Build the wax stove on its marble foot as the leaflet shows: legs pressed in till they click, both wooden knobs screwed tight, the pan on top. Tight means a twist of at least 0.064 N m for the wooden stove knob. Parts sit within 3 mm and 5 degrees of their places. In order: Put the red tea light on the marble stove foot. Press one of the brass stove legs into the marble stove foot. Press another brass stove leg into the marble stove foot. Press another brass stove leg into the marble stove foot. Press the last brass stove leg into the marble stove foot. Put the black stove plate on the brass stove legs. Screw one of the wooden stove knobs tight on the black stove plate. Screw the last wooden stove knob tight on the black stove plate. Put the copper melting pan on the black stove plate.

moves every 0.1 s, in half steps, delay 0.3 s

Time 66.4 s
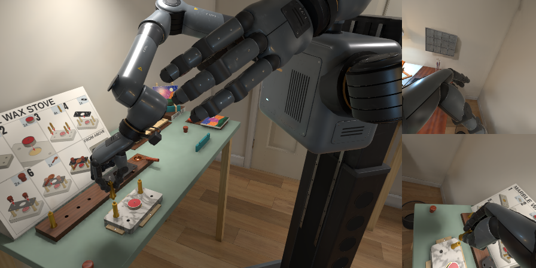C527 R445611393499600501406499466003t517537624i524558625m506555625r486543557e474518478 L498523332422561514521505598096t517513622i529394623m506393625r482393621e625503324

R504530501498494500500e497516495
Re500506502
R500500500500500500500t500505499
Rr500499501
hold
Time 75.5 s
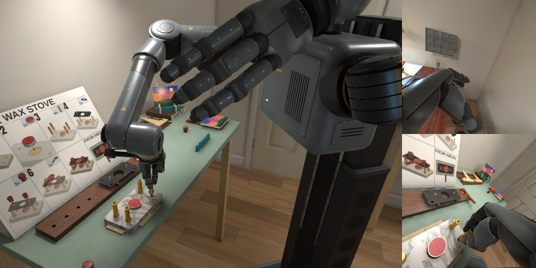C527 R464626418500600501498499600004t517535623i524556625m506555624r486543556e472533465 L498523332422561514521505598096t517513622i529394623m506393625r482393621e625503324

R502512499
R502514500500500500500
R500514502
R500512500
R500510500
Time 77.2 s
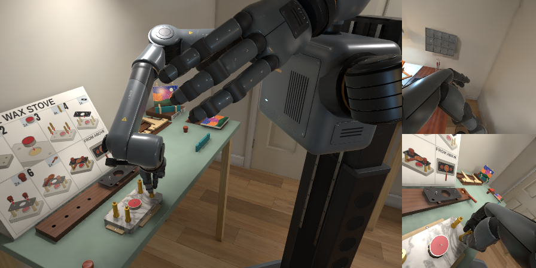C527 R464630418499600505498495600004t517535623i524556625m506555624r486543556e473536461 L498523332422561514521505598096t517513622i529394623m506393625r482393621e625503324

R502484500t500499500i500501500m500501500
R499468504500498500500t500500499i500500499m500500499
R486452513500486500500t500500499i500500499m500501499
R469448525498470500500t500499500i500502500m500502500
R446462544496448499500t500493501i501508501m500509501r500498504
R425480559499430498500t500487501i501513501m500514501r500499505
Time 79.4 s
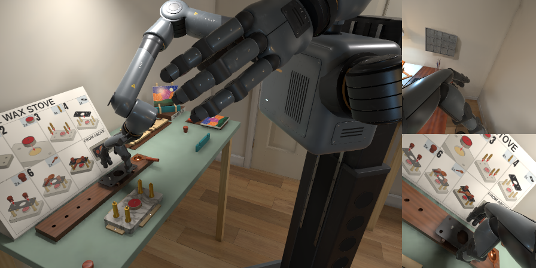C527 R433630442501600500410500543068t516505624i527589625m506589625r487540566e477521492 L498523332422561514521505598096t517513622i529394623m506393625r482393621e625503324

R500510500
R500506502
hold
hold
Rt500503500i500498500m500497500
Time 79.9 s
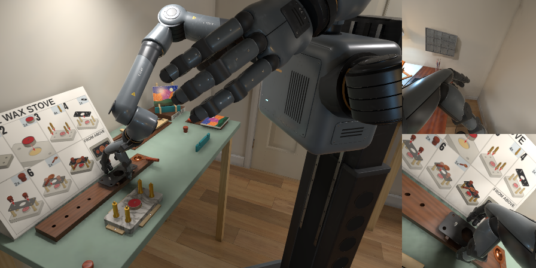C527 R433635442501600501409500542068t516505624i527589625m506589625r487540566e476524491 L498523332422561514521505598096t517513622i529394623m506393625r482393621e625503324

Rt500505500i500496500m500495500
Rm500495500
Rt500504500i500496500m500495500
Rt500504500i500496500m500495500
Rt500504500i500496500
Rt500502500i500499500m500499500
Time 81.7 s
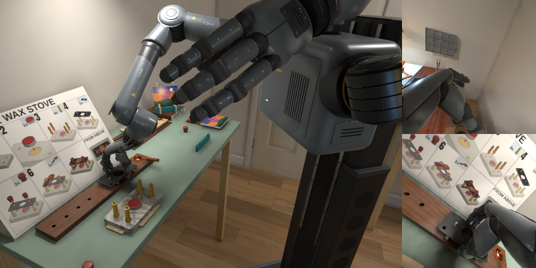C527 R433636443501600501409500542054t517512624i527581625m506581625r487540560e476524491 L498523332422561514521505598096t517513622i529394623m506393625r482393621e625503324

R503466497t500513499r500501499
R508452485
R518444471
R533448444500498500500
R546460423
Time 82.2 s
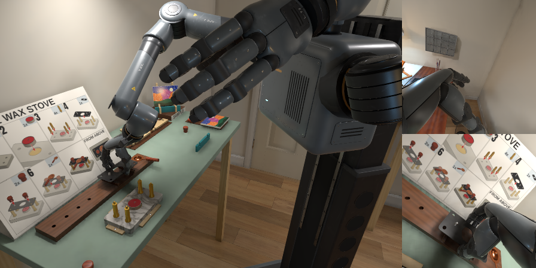C527 R433631442501600500409500542054t517511624i527581625m506581625r487542558e477521492 L498523332422561514521505598096t517513622i529394623m506393625r482393621e625503324

R554478410502498500500
R556494407e483502421
R553504412e486512418
R546510423500498500500e491514430
R535520445
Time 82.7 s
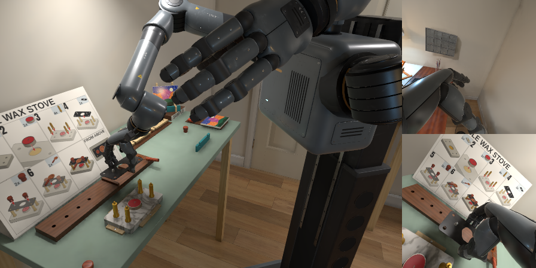C527 R442619429500600500409500542054t516511624i527581625m506581625r487542557e476517485 L498523332422561514521505598096t517513622i529394623m506393625r482393621e625503324

R521522466
R510516484
hold
hold
hold
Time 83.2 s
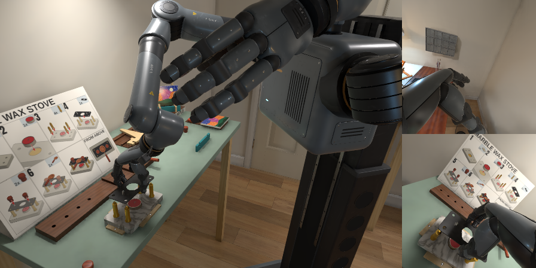C527 R454623408500600501409500541054t516511624i527581625m506581625r487542557e473521467 L498523332422561514521505598096t517513622i529394623m506393625r482393621e625503324

R498502500502500499500
R498506500505500497500
R498508500
R500510500
R500512502
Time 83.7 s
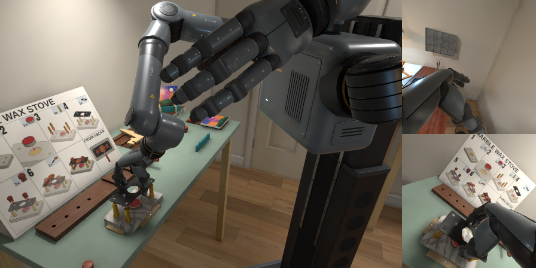C527 R454624407500600502409500541054t516511624i527581625m506581625r487542557e473522466 L498523332422561514521505598096t517513622i529394623m506393625r482393621e625503324

R500510502
R500506500
hold
Rt502513499m500493498r500501499
hold
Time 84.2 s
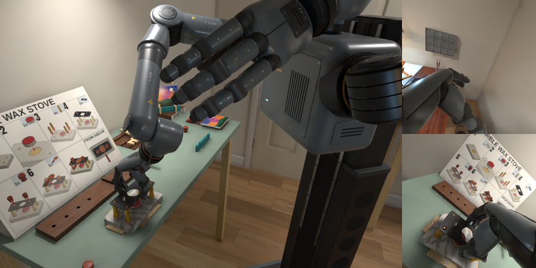C527 R454627407501600503409500540054t516511624i527581625m506581625r487542557e473524465 L498523332422561514521505598096t517513622i529394623m506393625r482393621e625503324

hold
Rt501506500i500497500m500496500
R500498500t499500500i500500501m500500501r500499501
R500496500t499499500i500501500m500501500
R500492500t500503500i500499500m500498499r500497510
R500478498500498500500t501508500i500496500m500496499r500498509
R498464491500496500500t502513499i500494500m500494499r500500504
R489464460500486500500t501512499i500494499m500494499r500500497
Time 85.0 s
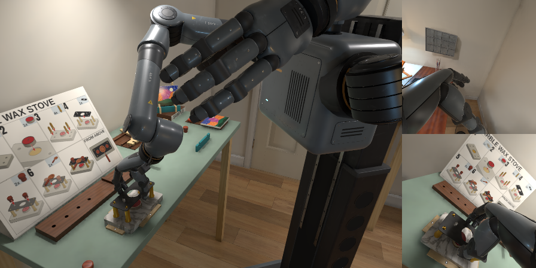C527 R454627407501600503409500540056t516510624i527582625m506582625r486542557e473524465 L498523332422561514521505598096t517513622i529394623m506393625r482393621e625503324

R480472423500474500500t500511498i499493499m500493499r500500497
R473484396500464500500t499498501i500499500m500500501r500499504
R469494385498458500500t499494501r500500505
R468500381496454501500
R468506383496452501500
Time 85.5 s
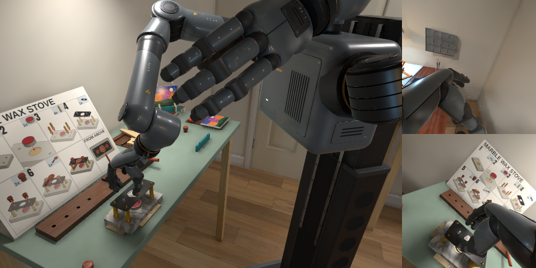C527 R451619398501600503405500530035t517524623i526575624m506575624r487540562e474521462 L498523333422561514521505598096t517513622i529394623m506393625r482393621e625503324

R470518389496454501500
R471534402496460501500
R480546431496472501500
R490550465498482501500
R497532489498490501500
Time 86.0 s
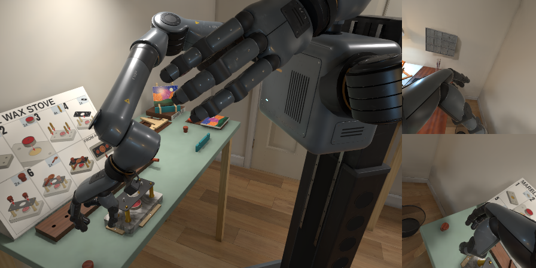C527 R444620369501600502400501492042t516518624i526576625m506576625r487540567e476529446 L498523332422561514521505598096t517513622i529394623m506393625r482393621e625503324

R498512500
hold
hold
R500512500
R500522500
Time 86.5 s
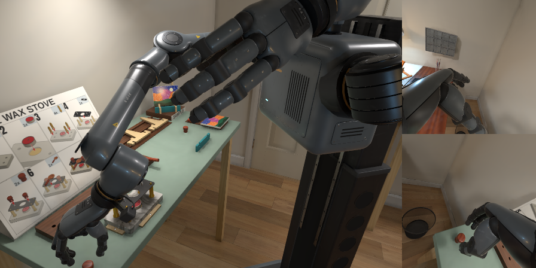C527 R440629357500600501404500473042t516518624i526576625m506576625r487540567e479538440 L498523332422561514521505598096t517513622i529394623m506393625r482393621e625503324

R500532500
R500534502t500504500i500497500m500497500
R500526500t501503500i500499500m500499500
R500514500t501507499i500497500m500497499r500500499
Rt500501500i500499500m500499500r500499500
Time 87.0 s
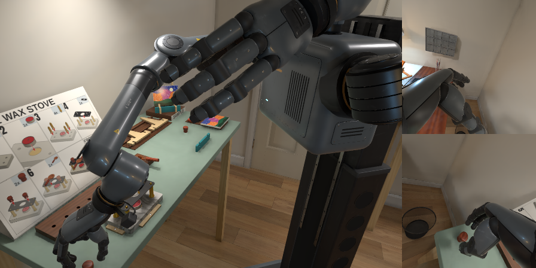C527 R440633356500600501404500473042t516518624i526576625m506576625r487540567e479541439 L498523332422561514521505598096t517513622i529394623m506393625r482393621e625503324

Rt500504500i500498500m500497500r500500499
Rt500499500i500498500m500498500r500500501
Rt500505500i499493500m500493500
Rt500510500i499488500m500489500
Rt500502500i500499500m500499500r500500499
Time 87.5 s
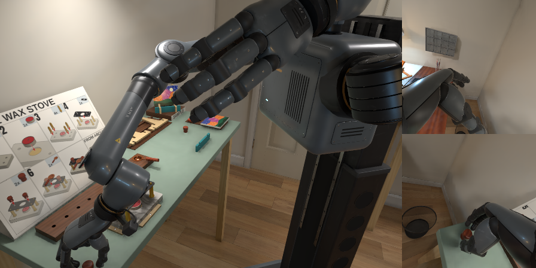C527 R440638357500600501404500473033t517524624i526572625m506573625r487540566e480543438 L498523332422561514521505598096t517513622i529394623m506393625r482393621e625503324

R500500500t500507499i500498499m500497499r500500498
Rt501511497i500496498m500496498r500500497
Rt501512497i499494499m500494498r500500497
Rr500500497
Rr500500497
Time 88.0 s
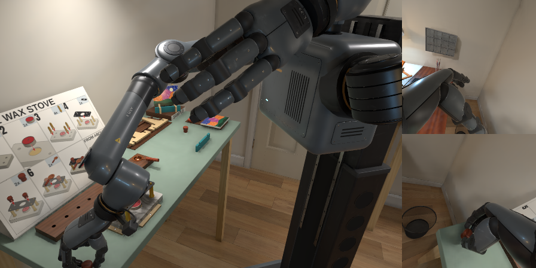C527 R440638357500600501404500473021t517529623i525566625m506567624r487540566e480543438 L498523332422561514521505598096t517513622i529394623m506393625r482393621e625503324

Ri500494498m500494498r500500497
Rr500500497
Rr500500497
hold
Ri500495499m500495499r500501498
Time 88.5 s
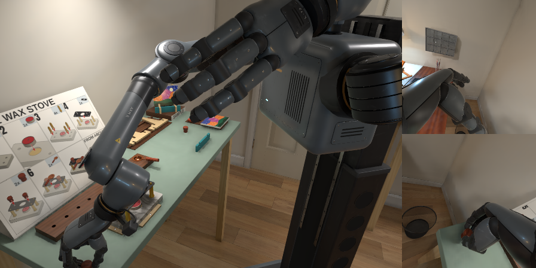C527 R440638357500600501404500473016t517532623i525564624m506565624r487540561e480543438 L498523332422561514521505598096t517513622i529394623m506393625r482393621e625503324

R500494500
R500482500
R500466502500504500500m500495498r500501499
R501450504500508500500
R504432516500516500500
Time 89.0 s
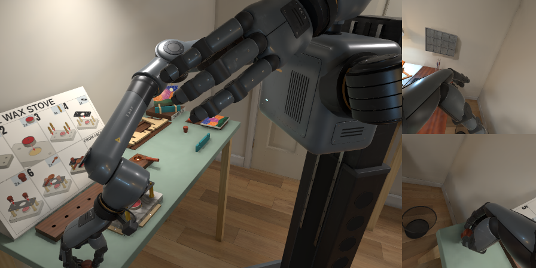C527 R440637357500600501404500473016t517532623i525564624m506565625r487541558e480543438 L498523332422561514521505598096t517513622i529394623m506393625r482393621e625503324

R510420535500522500500
R516424558500526500500
R521442580500530498500
R523466597502534499500
R525486605502534499500
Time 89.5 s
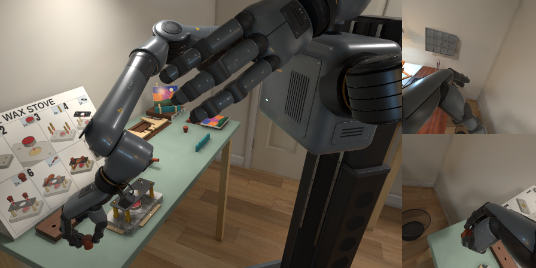C527 R441620362499600500401499486016t517532623i525564624m506564624r487542557e477532443 L498523332422561514521505598096t517513622i529394623m506393625r482393621e625503324

R526502601502530499500
R524508595502526499500
R518516577502520499500
R512524552502514499500
R507524529500508498500
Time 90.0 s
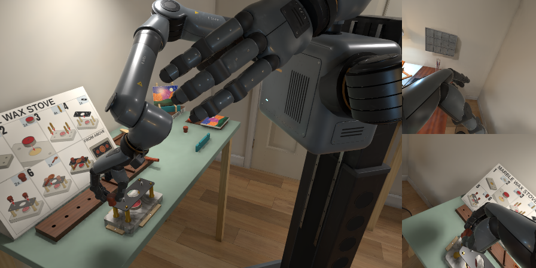C527 R448614388500600500401500516016t517532623i525564624m506564624r487542557e475519459 L498523332422561514521505598096t517513622i529394623m506393625r482393621e625503324

R504512509
hold
R502500500502500500500
hold
R500500500
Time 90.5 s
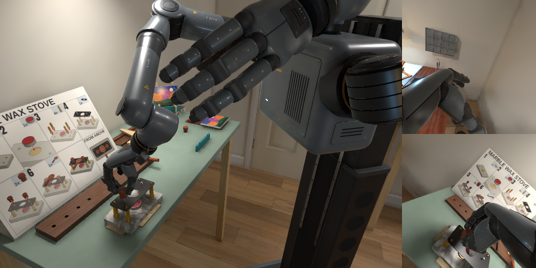C527 R450618398500600500403500524016t517532623i525564624m506564624r487542557e474519465 L498523332422561514521505598096t517513622i529394623m506393625r482393621e625503324

R500502500
R500504500
R502506500
R502506500
R500506500
R500508500
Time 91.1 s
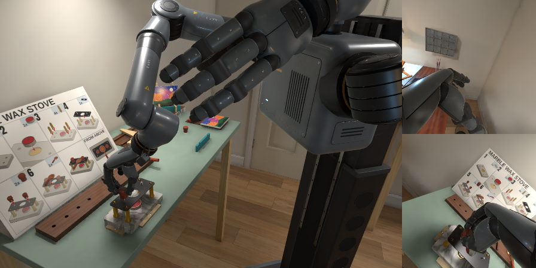C527 R450619398500600501403500524016t517532623i525564624m506564624r487542557e474520465 L498523332422561514521505598096t517513622i529394623m506393625r482393621e625503324

R500510500
R500508500
R500504500
hold
hold
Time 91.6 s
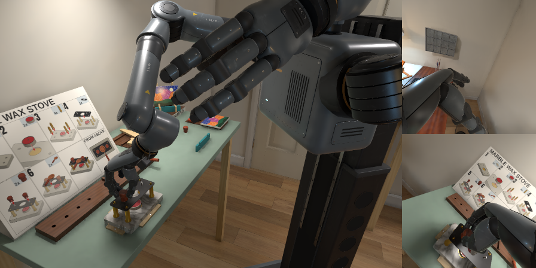C527 R451620398500600501403500524016t517532623i525564624m506564624r487542557e474521464 L498523332422561514521505598096t517513622i529394623m506393625r482393621e625503324

R500502500500522500500t501511497m500495498r500501500
R498502500500548500500
R496502499500578500500
R496502499500602500500
R496502499500610500500
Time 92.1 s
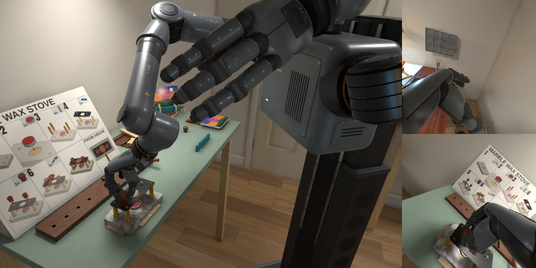C527 R451621398500600501405500531016t517531623i525564624m506564624r487542557e474522462 L498523332422561514521505598096t517513622i529394623m506393625r482393621e625503324

R496502501500612500500
R498502501500614500500
R498502501500614500500
R497502503498614500500
R497502503498612500500
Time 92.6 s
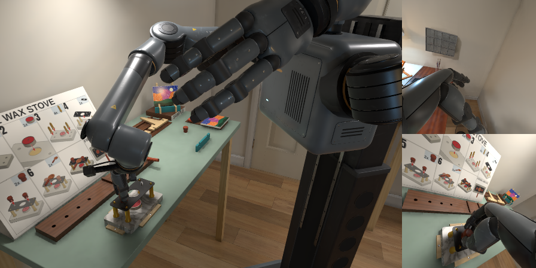C527 R450621398500600501467499594016t516531623i525564624m506564624r486543557e475535449 L498523332422561514521505598096t517513622i529394623m506393625r482393621e625503324

R499502504500612500500
R499502504500612500500
R499502504498614500500
R499502504498614501500
R499502504500614502500
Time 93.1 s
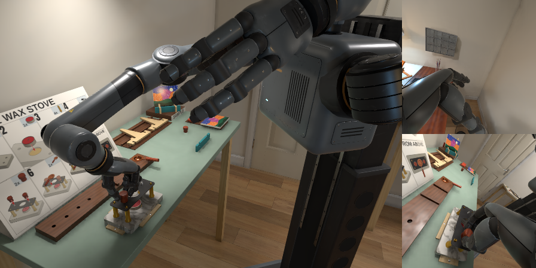C527 R450621398500600501559499581016t516531623i525564624m506564624r486543557e478548445 L498523332422561514521505598096t517513622i529394623m506393625r482393621e625503324

R499502504498614500500
R501502504498614500500
R501502502498614500500
R501502502498614501500
R501500502498614501500e520486608
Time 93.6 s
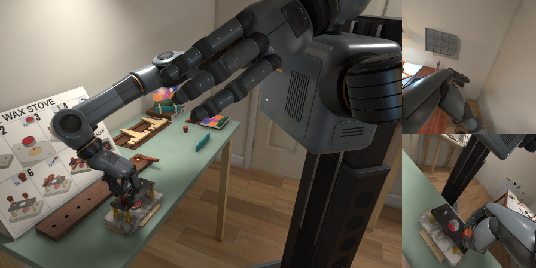C527 R450622399500600501599500487016t516532623i525564624m506564624r486543557e475555467 L498523332422561514521505598096t517513622i529394623m506393625r482393621e625503324

R502500500498610500500
R502502499498604501500e511446563
R500500498498582501500e502438533
R500500500496554501500t501510498m500496499
R498500500498528500500t501504499i500498499m500498499
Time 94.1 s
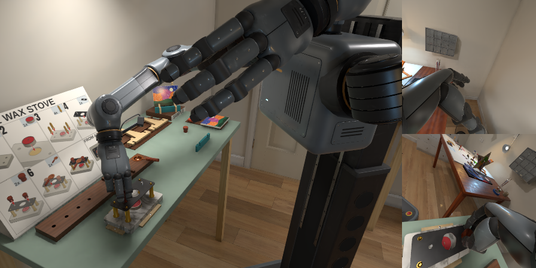C527 R451622399501600502526501403016t516532623i525564624m506564624r486543557e479554496 L498523332422561514521505598096t517513622i529394623m506393625r482393621e625503324

R499498498500508500500t500499500i500501500m500501500
R499498498500492500500i500501500
R498498500500484500500t500499500i500502500m500502500
R498498500500466500500t500498500i500502500m500502500
R500500500500442500500t500495500i500505500m500505500
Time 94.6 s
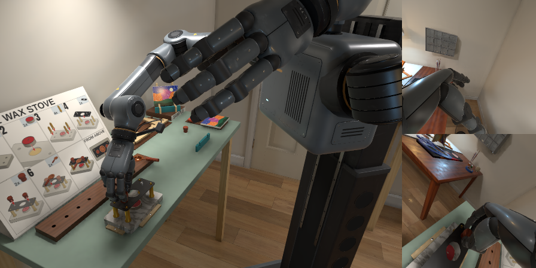C527 R451622399500600500481500402018t517531623i525564624m506565624r486543557e479543500 L498523332422561514521505598096t517513622i529394623m506393625r482393621e625503324

R498502500500420500500t500490500i501507500m500507500r500498504
R498502501500404500500t500492500r500497506
R498500500500396500500r500498507
R499500498500394500500t500499500r500499506
R500500498501392502500r500500504
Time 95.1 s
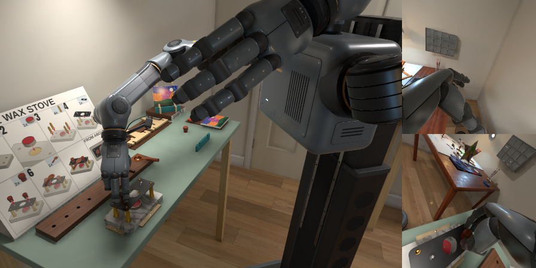C527 R450622399500600501524501403029t517525624i526570624m506570624r487542558e478552496 L498523332422561514521505598096t517513622i529394623m506393625r482393621e625503324

R500500500501392502500
R498498500502392500500
R498498500502392500500
R498500500503392503500
R500500500503392505500
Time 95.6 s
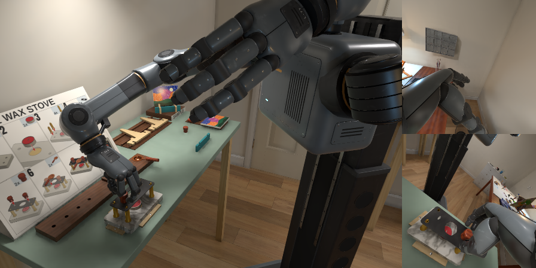C527 R450622398500600499591500459037t517520624i526573624m506574624r487540566e474554470 L498523332422561513521505598096t517513622i529394623m506393625r482393621e625503324

R500498500501392502500
R498498500501392502500
R498500500503392505500
R498500500501392504500
R498498501501394502500
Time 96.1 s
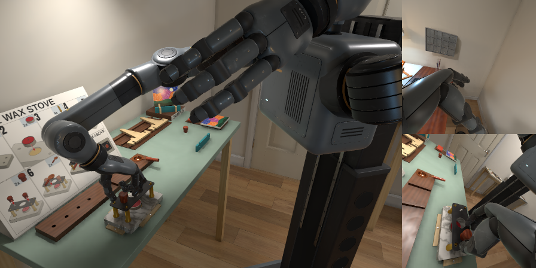C527 R450621398502600499576499565037t517520624i526573624m506574624r487540566e477549448 L498523332422561514521505598096t517513622i529394623m506393625r482393621e625503324

R500498500501394502500
R500498500500394500500
R500498500500394500500
R502500500500394500500
R502500500500394500500e496444547
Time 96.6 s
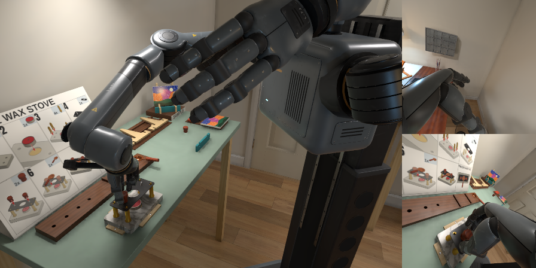C527 R450621398500600500494500600037t517520624i526573624m506574624r487540566e475536448 L498523332422561514521505598096t517513622i529394623m506393625r482393621e625503324

R502498500500394500500
R502498500500396500500t500502500m500499500
R502498500500396500500t500505500i500496500m500496500
R501500502498396500500t500505500
R501500502498412500500i500496500m500496500
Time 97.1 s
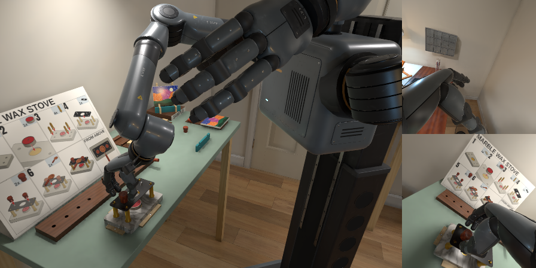C527 R450621398500600501407500538037t517520624i526573624m506574624r487540566e474522460 L498523332422561514521505598096t517513622i529394623m506393625r482393621e625503324

R500498502498436500500i500500501m500499500
R498498500498462500500e505488520
Rt500502499i500499500m500499500
Rt501507499i500496499m500497500r500500498
R498500500500502500500t500499500i500498499m500501500r500500501
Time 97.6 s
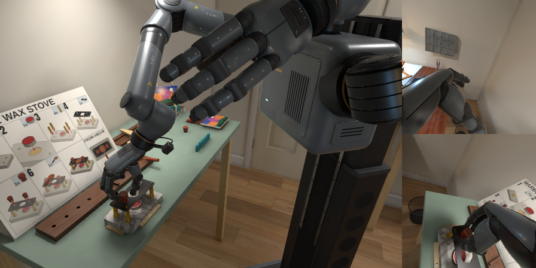C527 R451621398500600501409500458028t517525624i526569624m506569624r487540566e475515477 L498523333422561514521505598096t517513622i529394623m506393625r482393621e625503324

R500500502t500499501i500499500m500500501r500500501
Rt500497501i500497501m500496501
Rt500499500m500496500
Ri500495500m500494500
Ri500498500m500494500
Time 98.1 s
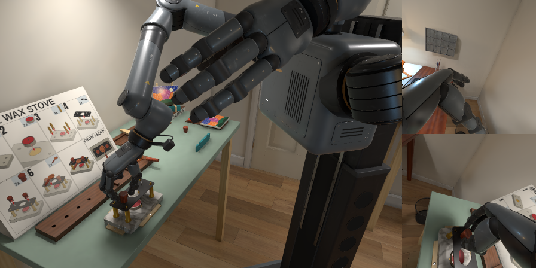C527 R450621398500600500414500449025t517527623i525568624m506569624r487540567e476514477 L498523332422561514521505598096t517513622i529394623m506393625r482393621e625503324

Ri500499499
Rt500501500i500497499m500499499
Rt500505499i500495499m500498498r500500499
Rt501510498i499494499m500496498r500500497
Rt501511497i499493498m500495497
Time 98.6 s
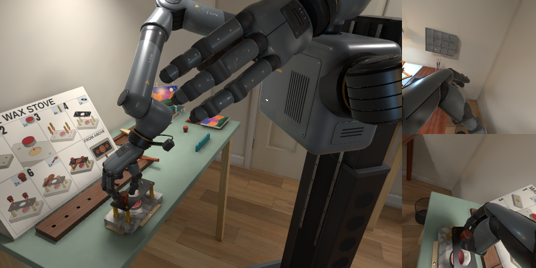C527 R450621398500600500414500449020t517526623i525563625m506562625r487540567e475514477 L498523332422561514521505598096t517513622i529394623m506393625r482393621e625503324

Rm500494498r500500497
R500500500500518500500t501510498i499493498r500500497
R499502498500540500500r500500497
R499502498500568500500r500500497
R499502498500594500500t501511497r500500497
R499502498500606500500e494530424
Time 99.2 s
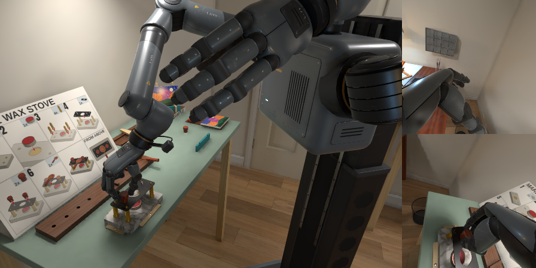C527 R450621398500600500411500454017t517529623i525562625m506561624r487540563e475514477 L498523332422561514521505598096t517513622i529394623m506393625r482393621e625503324

R499502498502608500500r500501498
R499502498502608500500
R498502500500608500500
R498502500500610500500t503511497r500501498
R498502500500610498500
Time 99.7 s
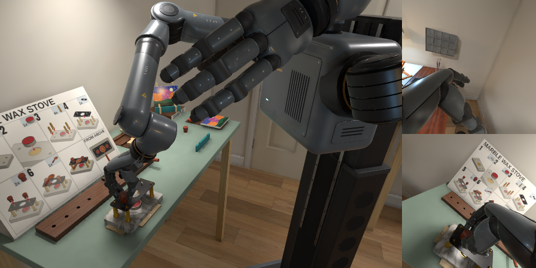C527 R450621398500600500411500545016t516529623i525562625m506561624r487541558e474522461 L498523332422561514521505598096t517513622i529394623m506393625r482393621e625503324

R498502500500608498500
R498502500500608500500
R498502500500608502500
R496502499500608500500
R496502501498608500500
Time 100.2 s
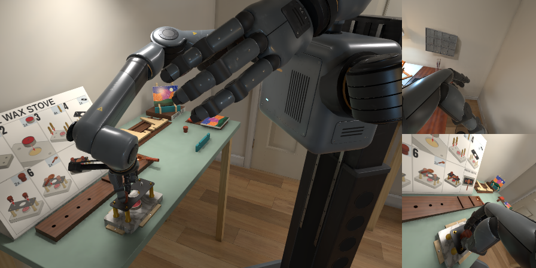C527 R450621398501600501493499600016t517529623i525562625m506561624r487542556e476536448 L498523332422561514521505598096t517513622i529394623m506393625r482393621e625503324

R496502501498608501500
R496502501500608500500
R498502501500608500500
R498502501498610500500
R497502503498610501500
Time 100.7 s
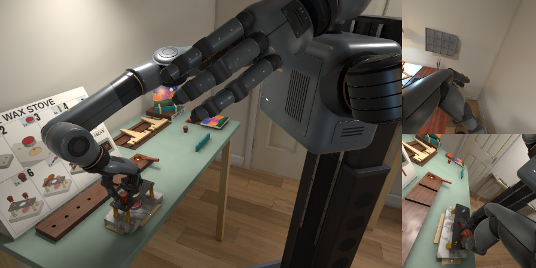C527 R450621398500600500575500566016t517529623i525562625m506561625r487542556e477548446 L498523332422561514521505598096t517513622i529394623m506393625r482393621e625503324

R497502503498610500500
R497502503498610500500
R498502501498610500500
R498502501498610500500
R498502501498610500500
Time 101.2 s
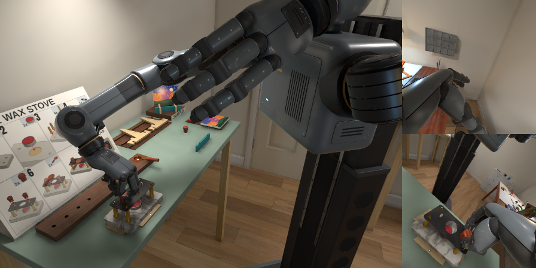C527 R450622398500600501592500461016t517529623i525562625m506561624r487542556e475555468 L498523332422561514521505598096t517513622i529394623m506393625r482393621e625503324

R500502502498606501500
R500500502498586501500
R500500502498558500500t501508498m500496498r500501500e504462532
R498500500498530500500t500504499i500497499m500498499
Rt500499500i500501500m500501500r500499500
